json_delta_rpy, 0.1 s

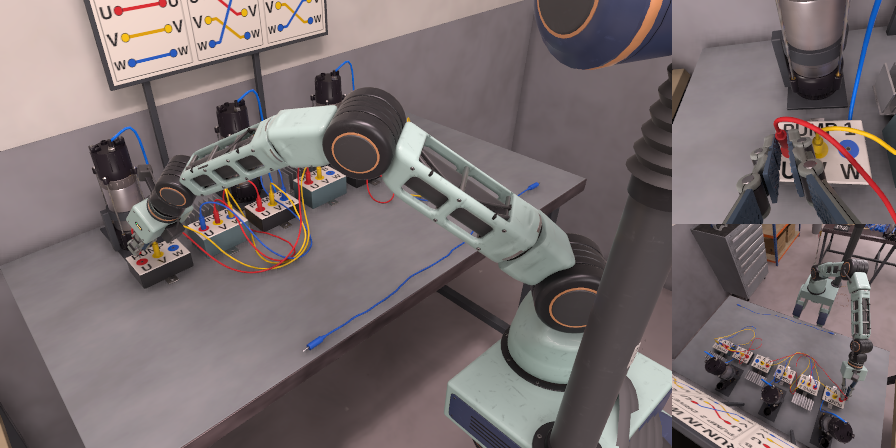R 729 383 94, 66 18 -73, 26 -97 0, 11. Base. Camera -204 596 715, 65 -51 -56, -63 -77 -4

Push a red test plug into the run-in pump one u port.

{"arm": {"position": {"x": -0.4, "y": 0.2, "z": -2.4}, "grip": 0.00}}
